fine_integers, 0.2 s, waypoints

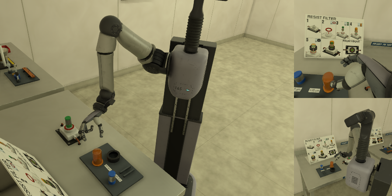R 421 -320 120, 54 43 -73, 62 -79 0, 55, tips 13 6 104, 20 73 105, 6 73 105, -8 34 55. Base. Camera 1086 56 776, -83 -20 -52, -27 96 7
42054,-31962,12035,-25604,-8862,-10191,5495,1263,566,10449,2018,7322,10535,555,7319,10508,-829,3379,5502,0,0,0

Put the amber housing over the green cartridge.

42685,-30891,10063,-25311,-9321,-10216,5545,1265,523,10448,2015,7344,10535,550,7256,10511,-833,3417,5440,6,0,4
